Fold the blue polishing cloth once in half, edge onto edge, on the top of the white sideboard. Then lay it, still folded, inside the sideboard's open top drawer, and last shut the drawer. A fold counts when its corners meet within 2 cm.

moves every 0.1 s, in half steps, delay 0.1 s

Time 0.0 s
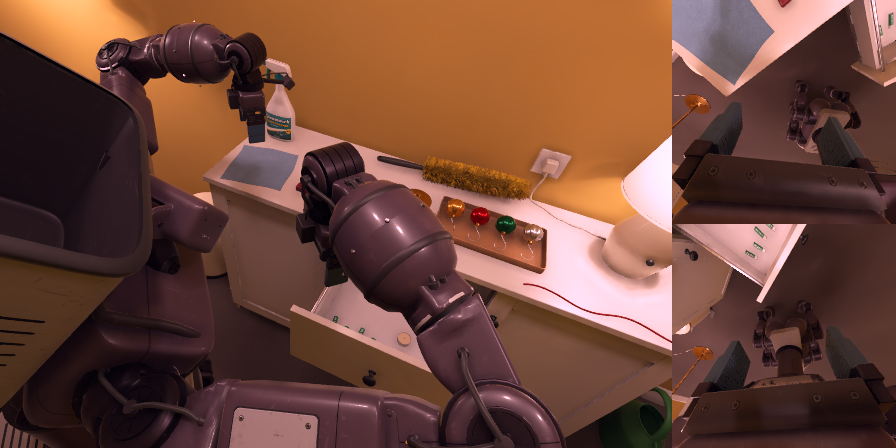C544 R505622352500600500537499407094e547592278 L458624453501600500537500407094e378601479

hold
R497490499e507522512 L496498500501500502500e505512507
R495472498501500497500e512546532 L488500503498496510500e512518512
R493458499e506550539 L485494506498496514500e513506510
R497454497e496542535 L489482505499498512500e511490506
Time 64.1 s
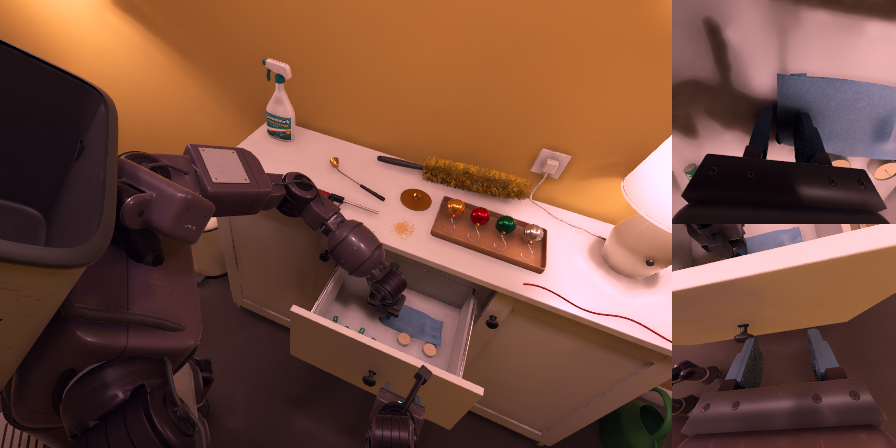C544 R553705330527570566592501461056e519650218 L557739402510598518589499455029e486661438

hold
L495506502501500502490
L495506502
L495506502500502500497
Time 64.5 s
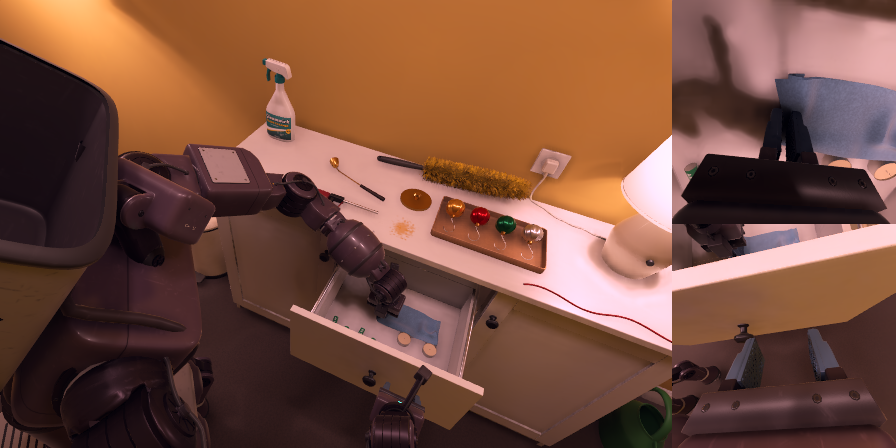C544 R553705330527570566592501461056e519650218 L556739402509598518589500455010e486661438

hold
hold
hold
hold
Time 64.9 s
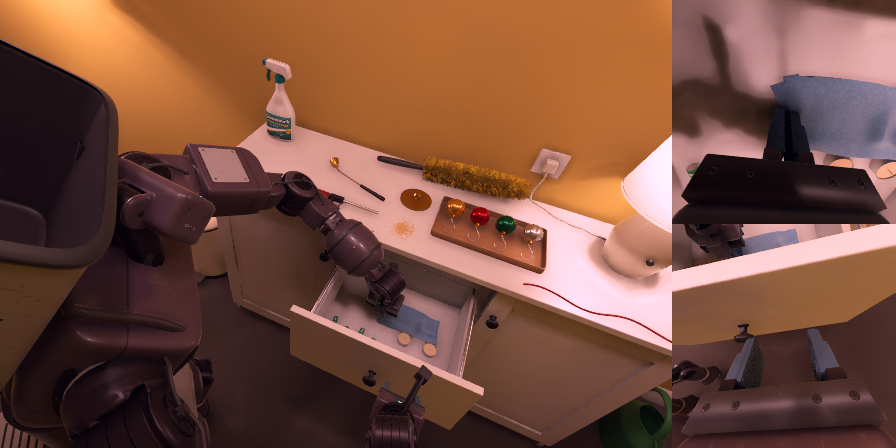C544 R553705330527570566592501461056e519650218 L556739402510598518589499455005e485661439

hold
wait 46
L499500503
L499490503
L502478504503500501495
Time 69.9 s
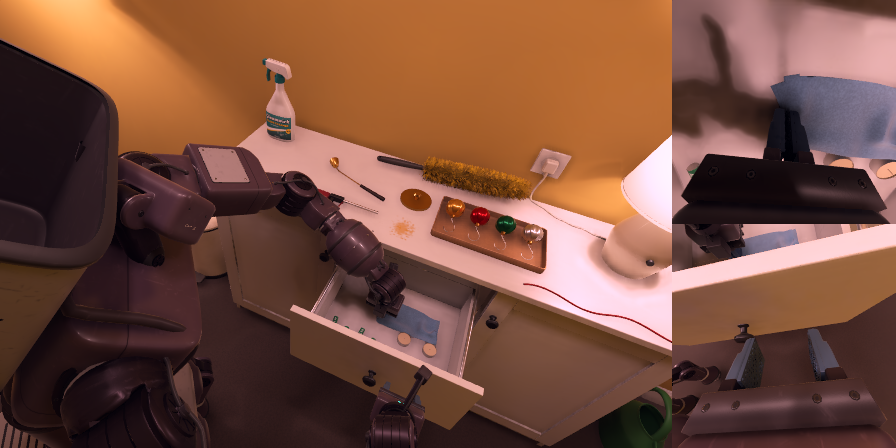C544 R553705330527570566592501461056e519650218 L556739402510598518589500454003e485660439

L503468503
L502474499500500500500
L502488499
hold
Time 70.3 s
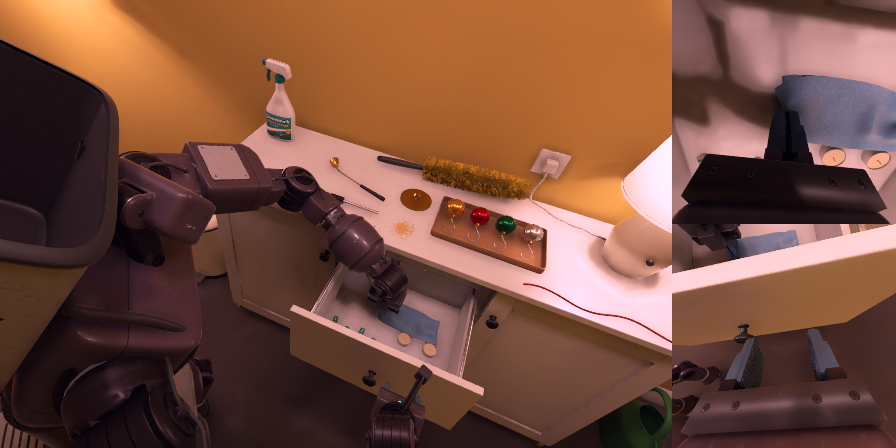C544 R553705330527570566592500461056e519650218 L556734403510598518589500455002e486657441

hold
hold
hold
hold
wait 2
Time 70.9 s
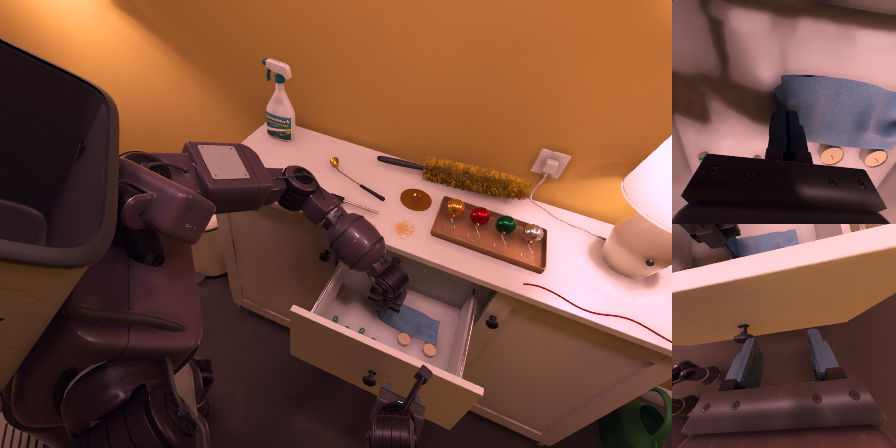C544 R553705330527570566592500461056e519650218 L557733402510598518589500455002e486657441

hold
L497502499
hold
hold
hold
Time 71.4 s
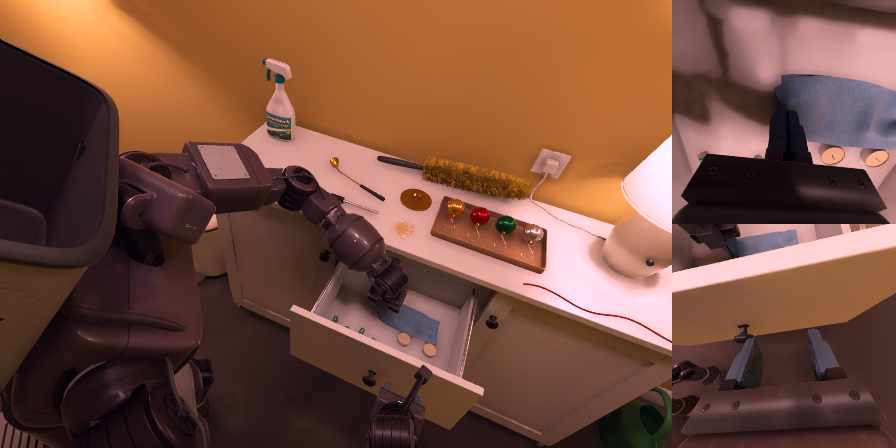C544 R553705330527570566592500461056e519650218 L556734402510598518589500455002e486658441

hold
L504490500500504485500
L509478500500508470500
L510474502499510463500
L511476500499510463500
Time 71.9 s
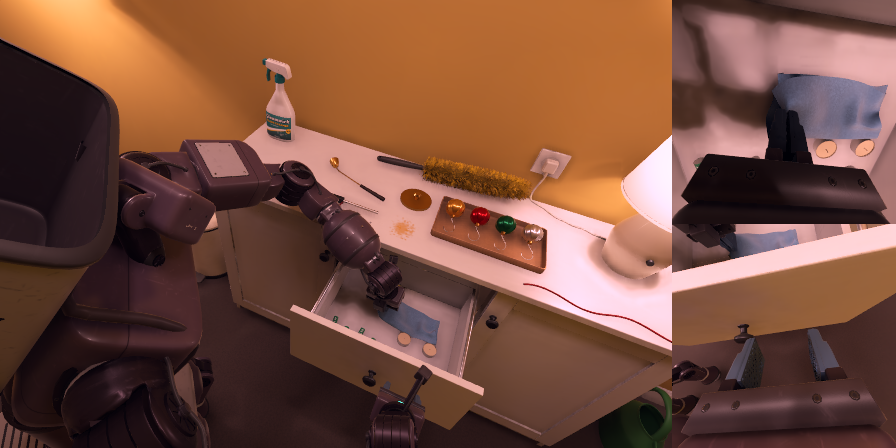C544 R553705330527570566592500461056e519650218 L558730403528594518585484451002e482656446

L511478500497512464500
L509476500497512464500
L509474500499510463500
L510476498500510465500
